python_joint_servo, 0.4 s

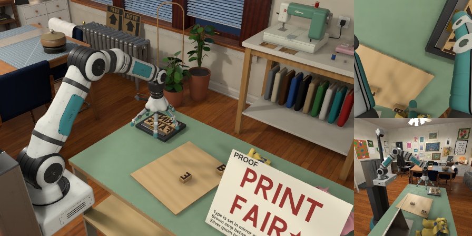R joints -5 37 86 0 57 40, 665 50 138, 0 0 -100, 82 -57 1, 158, tips 0 -119 127, 91 -30 144, 69 95 129, -57 78 143, -110 -36 130. Torso joints 654. Base. Camera -298 -827 1044, 65 52 -56, 63 -78 1
arm.servo_j([-0.082, 0.646, 1.502, -0.002, 0.987, 0.694])
arm.gripper.move(0.158)
arm.move_thumb(0.000, -0.119, 0.127)
arm.move_index(0.091, -0.030, 0.144)
arm.move_middle(0.069, 0.095, 0.129)
arm.move_ring(-0.057, 0.078, 0.143)
arm.move_little(-0.110, -0.036, 0.130)
torso.move(0.654)
base.move(0.000, 0.000, 0.000)

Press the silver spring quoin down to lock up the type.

arm.servo_j([-0.084, 0.570, 1.543, -0.002, 1.031, 0.696])
arm.move_middle(0.069, 0.095, 0.130)
arm.move_little(-0.111, -0.036, 0.129)
